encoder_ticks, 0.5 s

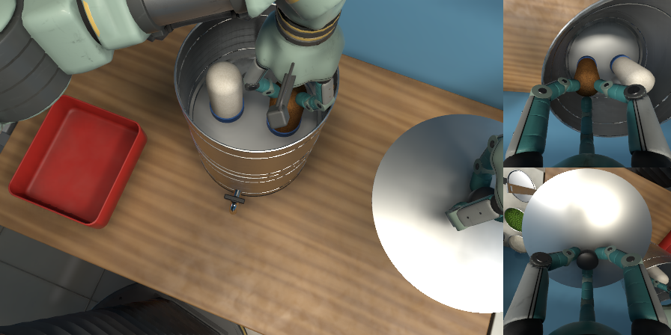R joints 102 36 -88 82 -125 124 93, 560 -232 365, 0 0 -100, 0 100 0, 22, tips 0 -20 146, 17 12 146, -14 9 146. L joints 84 3 -69 59 -154 131 141, 602 12 276, 0 0 -100, -72 70 0, 25, tips 0 21 145, 18 -10 145, -17 -11 145. Torso joints 441. Camera 368 -74 797, 21 13 -97, 54 -84 1
3208,2461,1045,2983,623,3464,3109,22,0,-20,146,17,12,146,-14,9,146,3002,2086,1260,2715,295,3533,3648,25,0,21,145,18,-10,145,-17,-11,145,441

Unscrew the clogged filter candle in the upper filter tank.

3209,2462,1045,2984,624,3464,3109,7,-2,0,136,-12,-3,126,12,-2,131,3044,2102,1160,2720,443,3439,3484,54,0,35,146,31,-18,147,-31,-18,146,441
